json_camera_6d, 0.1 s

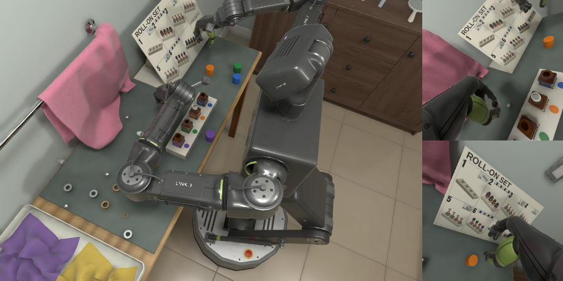R -27 -400 1206, -6 50 87, -77 -57 28, 33, tips 15 23 124, 23 71 125, 6 71 125, -10 41 66, -21 39 60. L -147 -131 1103, -6 49 87, 57 73 -38, 9, tips 15 -29 124, 16 -59 126, 7 -45 63, -11 -42 56, -22 -42 51. Base. Camera 1836, 6 -49 -87
{"right": {"position": [-0.027, -0.400, 1.206], "rotation": [-0.634, 0.652, -0.416, -0.771, -0.574, 0.276], "gripper": 0.033, "thumb": [0.015, 0.023, 0.124], "index": [0.023, 0.071, 0.125], "middle": [0.006, 0.071, 0.125], "ring": [-0.010, 0.041, 0.066], "little": [-0.021, 0.039, 0.060]}, "left": {"position": [-0.147, -0.131, 1.103], "rotation": [0.818, -0.475, 0.324, 0.572, 0.729, -0.376], "gripper": 0.009, "thumb": [0.015, -0.029, 0.124], "index": [0.016, -0.059, 0.126], "middle": [0.007, -0.045, 0.063], "ring": [-0.011, -0.042, 0.056], "little": [-0.022, -0.042, 0.051]}, "base": [0.000, 0.000, 0.000]}

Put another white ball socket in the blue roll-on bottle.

{"right": {"position": [-0.027, -0.400, 1.206], "rotation": [-0.634, 0.652, -0.416, -0.771, -0.574, 0.276], "gripper": 0.033, "thumb": [0.015, 0.023, 0.124], "index": [0.024, 0.070, 0.125], "middle": [0.006, 0.071, 0.126], "ring": [-0.010, 0.041, 0.065], "little": [-0.021, 0.039, 0.059]}, "left": {"position": [-0.111, -0.161, 1.126], "rotation": [0.863, -0.413, 0.292, 0.502, 0.768, -0.398], "gripper": 0.000, "thumb": [0.017, -0.039, 0.122], "index": [0.018, -0.049, 0.122], "middle": [0.007, -0.045, 0.063], "ring": [-0.011, -0.043, 0.056], "little": [-0.022, -0.042, 0.051]}, "base": [0.000, 0.000, 0.000]}
